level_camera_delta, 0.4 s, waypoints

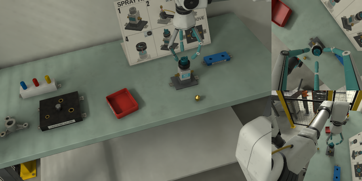R 107 764 890, 0 100 0, 83 0 56, 59, tips 0 -36 200, 31 17 199, -31 18 199. Base. Camera 1769, -8 73 68, 99 12 0

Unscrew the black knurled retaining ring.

R500543500500516500501t500500500i500500500m499500500 B500500500
